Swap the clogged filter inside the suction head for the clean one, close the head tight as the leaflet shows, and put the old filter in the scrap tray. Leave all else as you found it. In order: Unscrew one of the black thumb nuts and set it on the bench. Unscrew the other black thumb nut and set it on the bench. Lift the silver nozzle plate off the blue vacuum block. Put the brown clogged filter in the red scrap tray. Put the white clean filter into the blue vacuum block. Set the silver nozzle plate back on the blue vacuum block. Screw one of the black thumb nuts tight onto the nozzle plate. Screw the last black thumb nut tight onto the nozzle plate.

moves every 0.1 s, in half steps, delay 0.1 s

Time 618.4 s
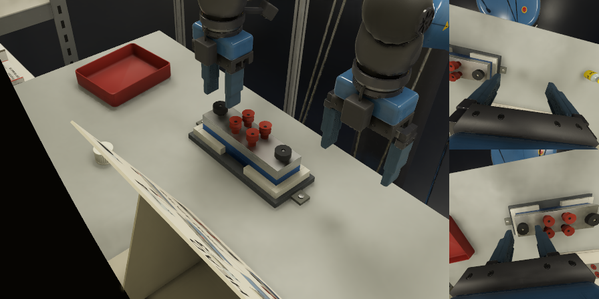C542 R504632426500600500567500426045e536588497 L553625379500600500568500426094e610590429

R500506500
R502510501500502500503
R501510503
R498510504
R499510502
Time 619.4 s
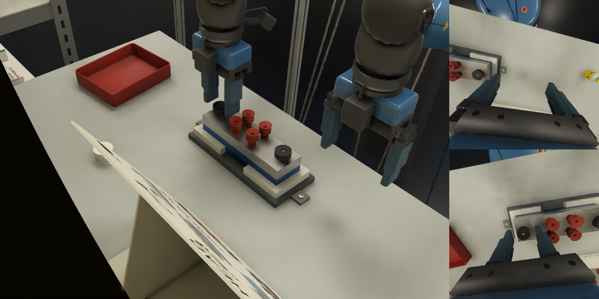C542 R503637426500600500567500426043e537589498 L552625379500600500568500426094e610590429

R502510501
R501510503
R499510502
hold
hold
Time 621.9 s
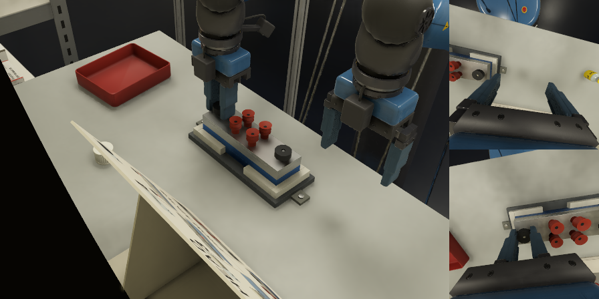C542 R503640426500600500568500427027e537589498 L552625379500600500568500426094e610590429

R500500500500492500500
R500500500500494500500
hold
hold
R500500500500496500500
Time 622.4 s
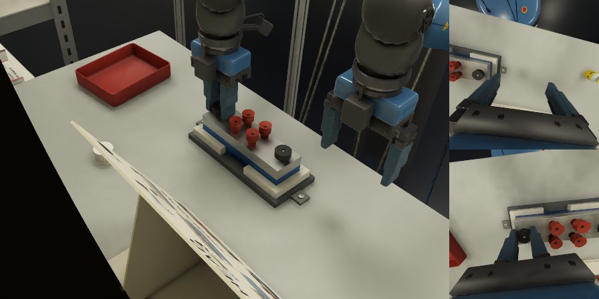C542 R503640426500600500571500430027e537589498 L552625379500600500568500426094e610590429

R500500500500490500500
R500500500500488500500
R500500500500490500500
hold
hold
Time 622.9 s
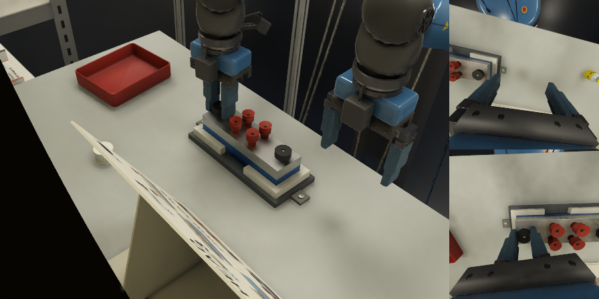C542 R503640426500600500576500435027e537589498 L552625379500600500568500426094e610590429

R500500500500498500505
hold
hold
hold
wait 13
R500500500500492500500
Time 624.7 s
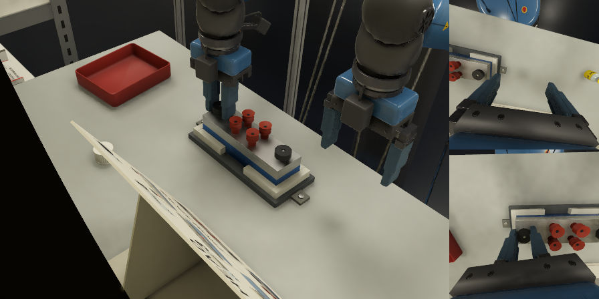C542 R503640426500600500576500436027e537589498 L552625379500600500568500426094e610590429

R500500500500480500500
R500500500500472500500
R500500500500470500500
R500500500500470500500
R500500500500470500500
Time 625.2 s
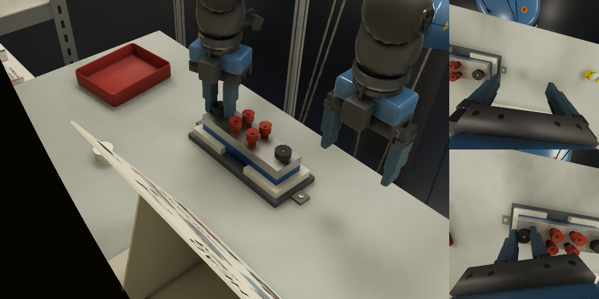C542 R503640426500600500588500453027e537589498 L552625379500600500568500426094e610590429

R500500500500470500500
R501500498500470500500
R501500498500468500500
R500500500500468500500
R500500500500470500500
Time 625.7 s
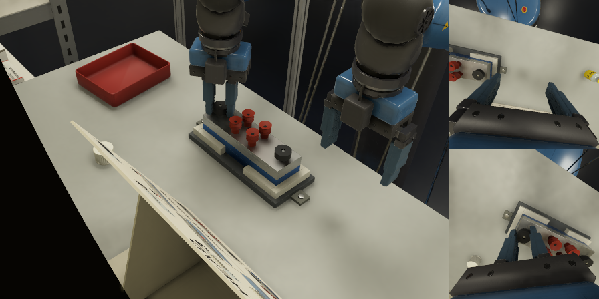C542 R503640426500600500598500478027e537588498 L552625379500600500568500426094e610590429

R500500500500470500500
R500500500500470500500
R500500500500470500500
R500500500500470500500
R500500500500470500500
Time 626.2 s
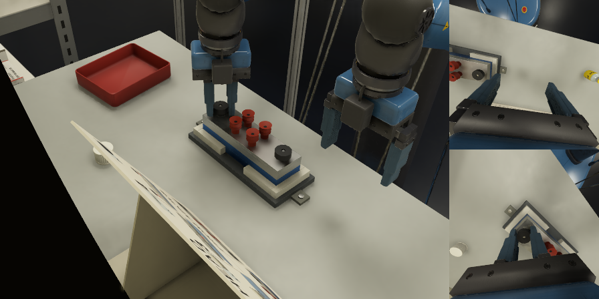C542 R503640426500600500599500510027e537588498 L552625379500600500568500426094e610590429

R500500500500472500500
R500500500500472500500
R500500500500476500500
hold
hold
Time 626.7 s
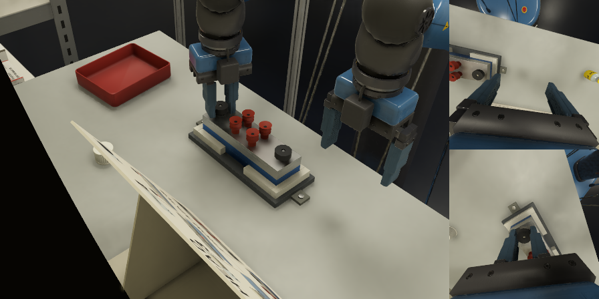C542 R503640426500600500594500534027e537588498 L552625379500600500568500426094e610590429

hold
R500500500500484500500
R500500500500452500500
R500500500500430500500
R500500500500426500500
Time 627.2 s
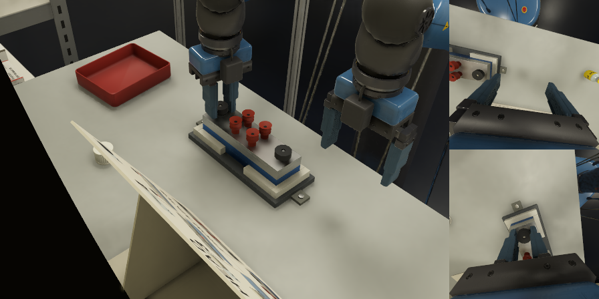C542 R503640426500600500587500550027e537588498 L552625379500600500568500426094e610590429

R500500500500426500500
R500500500498424499500
R500500500498424499500
R500500500500426500500
R500500500500426500500
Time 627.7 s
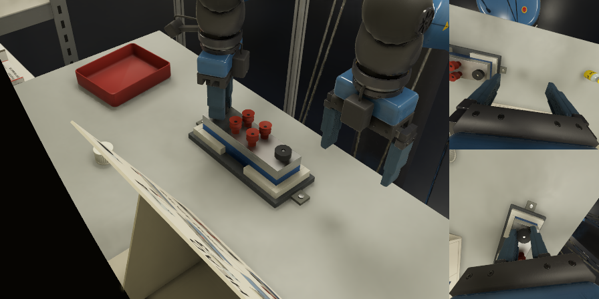C542 R503640426500600500525500597027e537589498 L552625379500600500568500426094e610590429

R500500500500424500500
R500500500500424500500
R500500500500426500500
R500500500500442500500
R500500500500472500500
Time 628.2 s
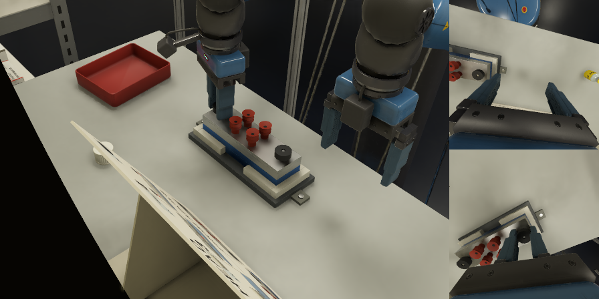C542 R503640426500600500456500590027e537588498 L552625379500600500568500426094e610590429

hold
hold
hold
R500498500
hold
R500500500
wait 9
R502500501
hold
hold
hold
hold
hold
hold
R500500500500500500515
hold
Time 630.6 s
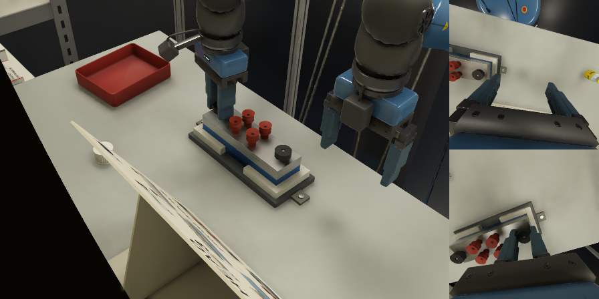C542 R503640426500600500450500587027e537588498 L552625379500600500568500426094e610590429

hold
hold
hold
R500498500
hold
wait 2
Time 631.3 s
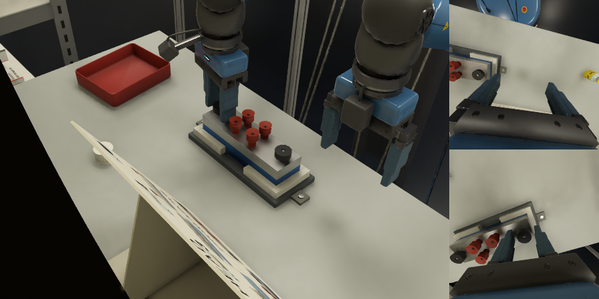C542 R503640426500600500450500587042e537588498 L552625379500600500568500426094e610590429

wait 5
R500500500500506500500
R500500500500528500500
R500500500500550500500
R502500501500560500500
R502500501500560500500
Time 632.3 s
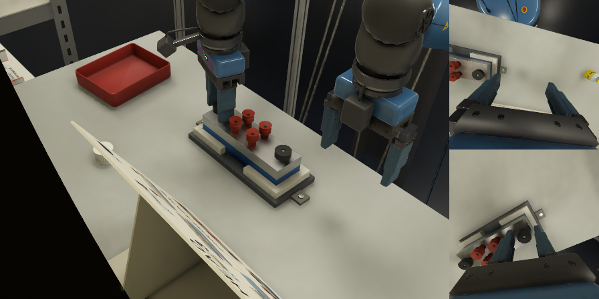C542 R503640426500600500469500595042e537588498 L552625379500600500568500426094e610590429

R500498500500560500500
R499498502500560500500
R499500502500560500500
R500500500500560500500
R500500500500558500500
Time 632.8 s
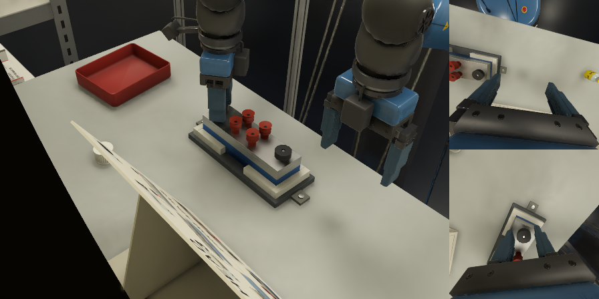C542 R503640426500600500527500596042e537589498 L552625379500600500568500426094e610590429

R502500501500558500500
R502500501500560500500
R500500500500560500500
R500500500500560500500
R500498500500560500500
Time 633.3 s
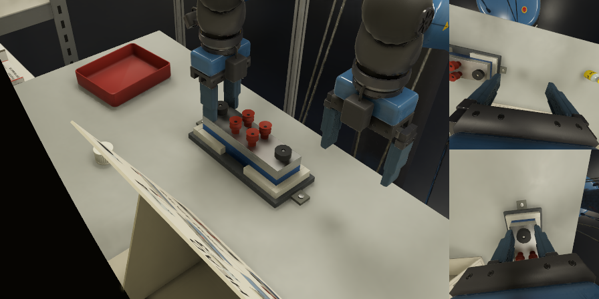C542 R503640426500600500571500570042e537589498 L552625379500600500568500426094e610590429

R500498500500560500500
R500500500501560498500
R500500500501560498500
R500500500500560500500
R500500500500558500500
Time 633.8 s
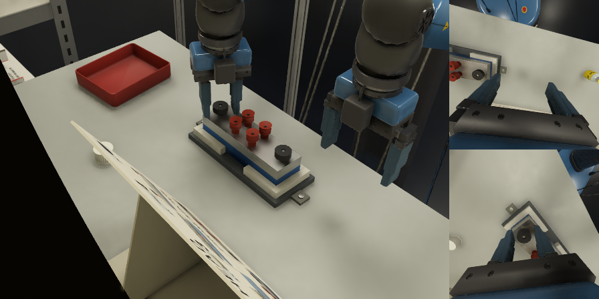C542 R503640426501600500599499514042e537589498 L552625379500600500568500426094e610590429

R500500500500558500500
R499498502502560501500
R499498502502560501500
R500500500500560500500
R501500498500560500500
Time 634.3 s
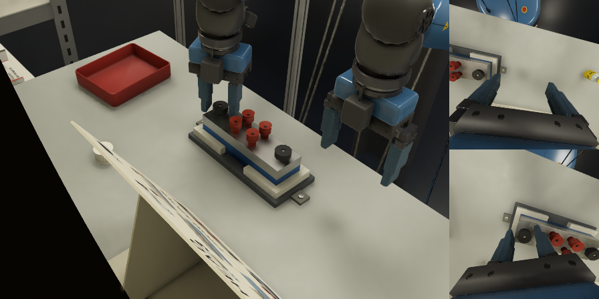C542 R503640426500600500591500458042e537588498 L552625379500600500568500426094e610590429

R500500500500560500500
R500500500500560500500
R500500500500554500500
R500498500500532500500
hold
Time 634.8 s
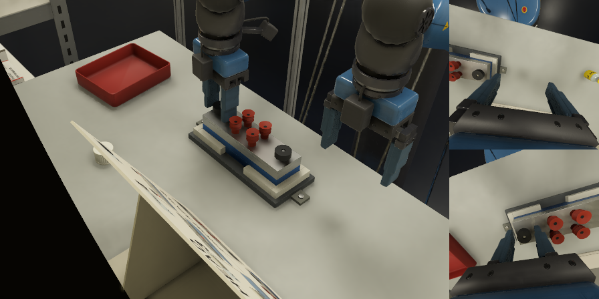C542 R503640426500600500554500416042e537588498 L552625379500600500568500426094e610590429

hold
hold
R502500501
hold
hold
R500500500500500500495
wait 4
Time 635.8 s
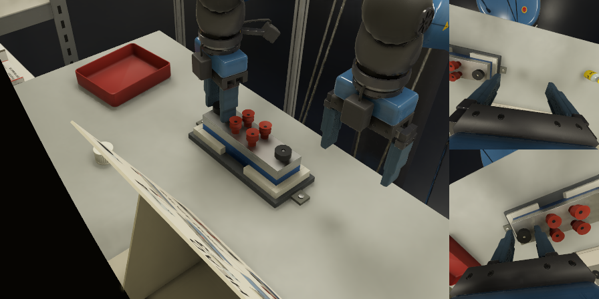C542 R503640426500600500550500413042e537588498 L552625379500600500568500426094e610590429

R500498500500500500495
hold
R500500500500500500495
hold
R500500500500500500495
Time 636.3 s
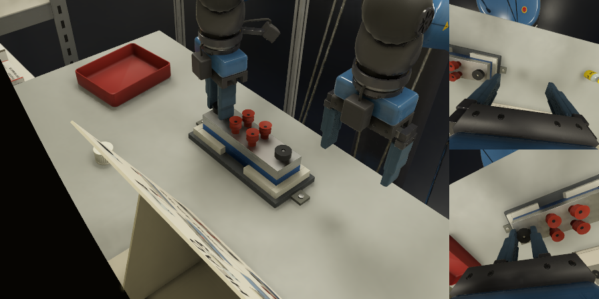C542 R503639426500600500550500413028e537588498 L552625379500600500568500426094e610590429

hold
hold
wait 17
R500500500500492500500
R500500500500464500500
R500500500498436499500
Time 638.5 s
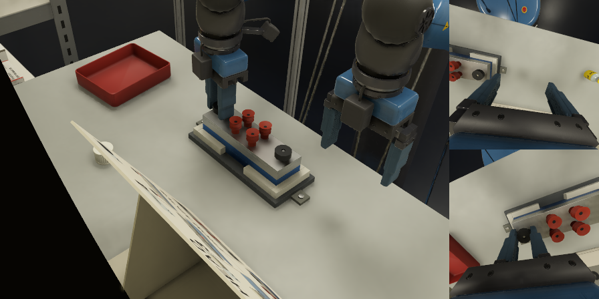C542 R503639426500600500555500417027e537588498 L552625379500600500568500426094e610590429

R500500500498424499500
R500500500500422500500
R500500500500422500500
R500500500500422500500
R500500500500424500500
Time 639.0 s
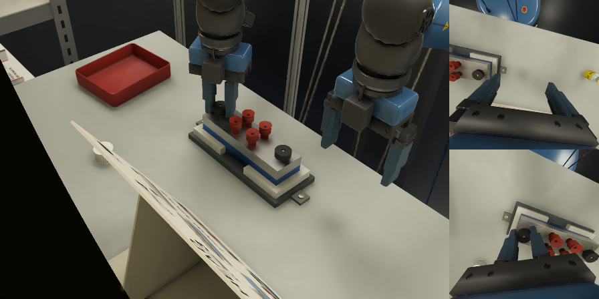C542 R503639426500600500597500475027e537588498 L552625379500600500568500426094e610590429

R500500500500424500500
R500500500500422500500
R500500500498422499500
R500500500498422499500
R500500500500422500500
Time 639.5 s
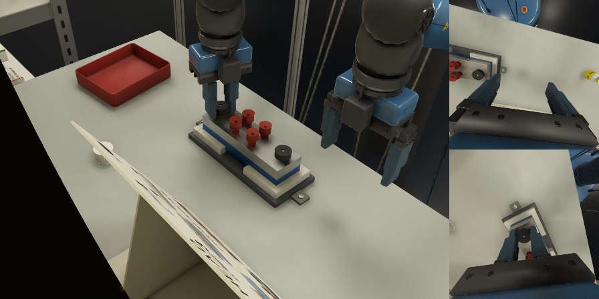C542 R503639426500600500588500547027e537588498 L552625379500600500568500426094e610590429

R500500500500424500500
R500500500500424500500
R500500500500422500500
R500500500500422500500
R500500500500422500500
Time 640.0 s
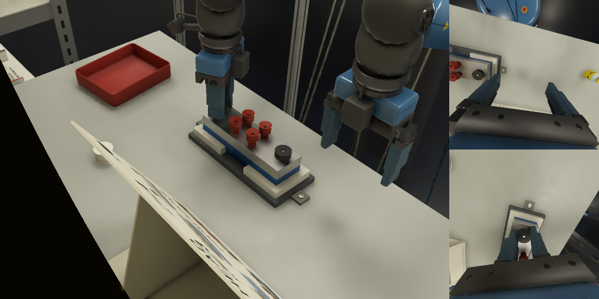C542 R503639426500600500533500595027e537588498 L552625379500600500568500426094e610590429

R500500500500422500500
R500500500500424500500
R500500500500424500500
R500500500500430500500
R500500500500458500500
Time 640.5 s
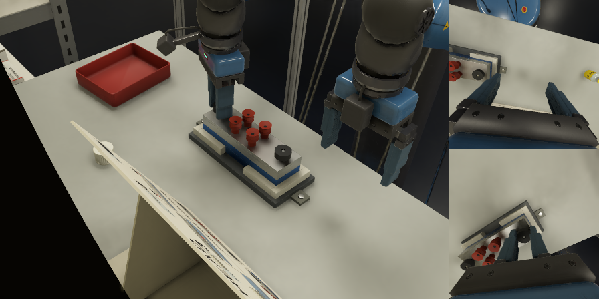C542 R503639426500600500461500592027e537588498 L552625379500600500568500426094e610590429

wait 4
R500498500
hold
R500496500
hold
R500500500
hold
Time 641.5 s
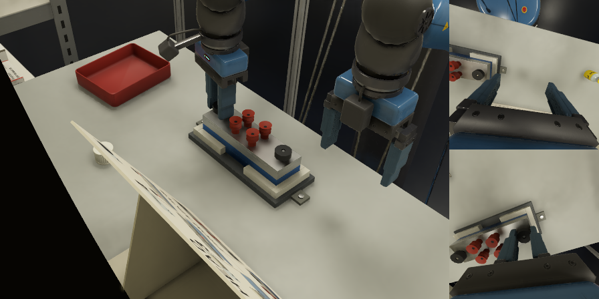C542 R503639426500600500450500587027e537589498 L552625379500600500568500426094e610590429

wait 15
R500500500500500500515
hold
hold
hold
hold
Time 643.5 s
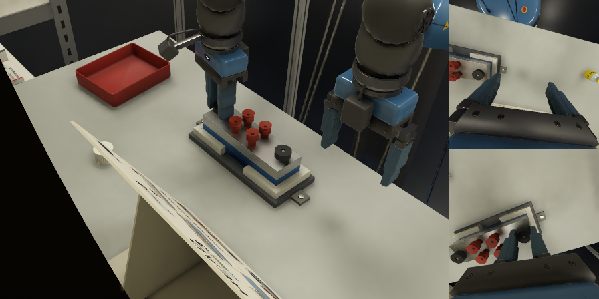C542 R503639426500600500450500587034e537588498 L552625379500600500568500426094e610590429

hold
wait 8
R500498500500510500500
R500500500500534500500
R500500500500552500500
R500500500500558500500
